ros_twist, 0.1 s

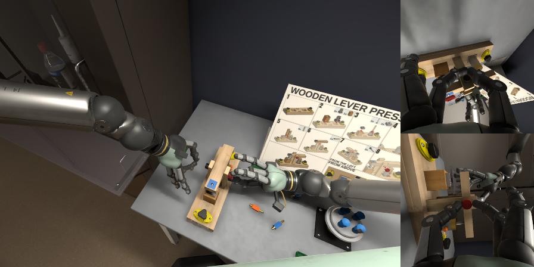R 382 -136 118, 17 99 2, -1 -2 100, 19, tips 0 -19 144, 23 78 145, 0 17 146, -23 78 145. L 442 -17 125, 12 -55 -83, 79 -45 42, 0, tips 0 9 144, 23 -90 138, 0 -6 146, -23 -90 138. Base. Camera 129 -8 665, 61 -5 -79, -9 -100 0

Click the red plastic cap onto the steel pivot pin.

right_twist: {linear: {x: 0.000, y: 0.000, z: 0.000}, angular: {x: 0.00, y: 0.00, z: 0.00}}
right_gripper: {position: 0.038}
right_thumb: {thumb_x: 0.000, thumb_y: -0.035, thumb_z: -0.002}
right_index: {index_x: 0.000, index_y: 0.081, index_z: -0.050}
right_middle: {middle_x: 0.000, middle_y: 0.029, middle_z: -0.002}
right_ring: {ring_x: 0.000, ring_y: 0.061, ring_z: -0.036}
left_twist: {linear: {x: 0.000, y: 0.000, z: 0.000}, angular: {x: 0.00, y: 0.00, z: 0.00}}
left_gripper: {position: 0.000}
left_thumb: {thumb_x: 0.000, thumb_y: 0.000, thumb_z: 0.000}
left_index: {index_x: 0.000, index_y: 0.000, index_z: 0.000}
left_middle: {middle_x: 0.000, middle_y: 0.000, middle_z: 0.000}
left_ring: {ring_x: 0.000, ring_y: 0.000, ring_z: 0.000}
cmd_vel: {linear: {x: 0.000, y: 0.000}, angular: {z: 0.00}}
